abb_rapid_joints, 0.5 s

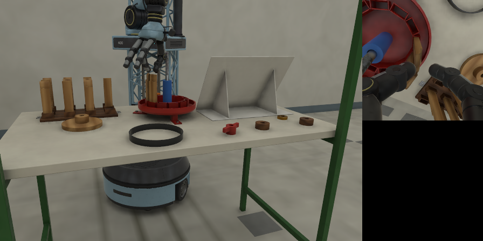R joints -69 40 -38 111 32 36 27, 561 384 960, 10 -3 -99, 96 -25 11, 19, tips 0 -23 175, 30 110 168, 0 19 177, -30 110 168. Torso joints 555. Base. Camera 1555 971 1063, -87 -40 -28, -42 91 2
MoveAbsJ [-68.8,39.7,-37.8,111.3,32.2,35.9,26.6], vmax, fine, tool0;
g_MoveTo 18.7;
Set_thumb [0.0,-22.5,175.3];
Set_index [30.3,109.9,168.1];
Set_middle [0.0,19.5,177.3];
Set_ring [-30.3,110.2,168.0];
Set_torso [554.9];
Set_base [0.0,0.0,0.0];

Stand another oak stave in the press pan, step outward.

MoveAbsJ [-51.2,34.9,-28.9,114.7,28.4,32.1,-6.1], vmax, fine, tool0;
g_MoveTo 20.2;
Set_thumb [0.0,-23.0,176.3];
Set_index [30.3,123.8,157.5];
Set_middle [0.0,20.2,177.7];
Set_ring [-30.3,124.7,157.2];
Set_base [-0.1,0.0,0.0];
